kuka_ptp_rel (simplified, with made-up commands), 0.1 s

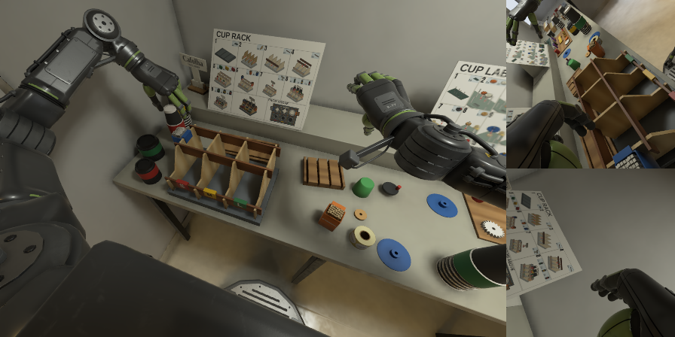R joints 85 45 -84 123 11 -60 55, 559 -79 320, 75 -1 -67, 56 56 61, 96, tips 15 -12 123, 21 106 124, 4 106 125, -13 107 122, -28 104 102. L joints 72 67 -53 71 113 -97 -85, 475 425 248, 15 0 -99, -1 100 0, 71, tips 15 -3 125, 24 -90 125, 6 -89 125, -10 -40 66, -21 -39 59. Torso joints 418. Base. Head 20 52. Camera 94 28 600, 58 21 -79, 34 -94 0

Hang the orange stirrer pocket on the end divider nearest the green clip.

R: PTP_REL {A1 3.07, A2 -1.57, A3 -1.89, A4 0.36, A5 7.05, A6 -4.50, A7 5.66}
L: PTP_REL {A1 1.11, A2 -0.21, A3 0.15, A4 -0.24, A5 -0.10, A6 -1.00, A7 0.63}
L: GRIP(71.7)
SET_torso({t1 -8.1})
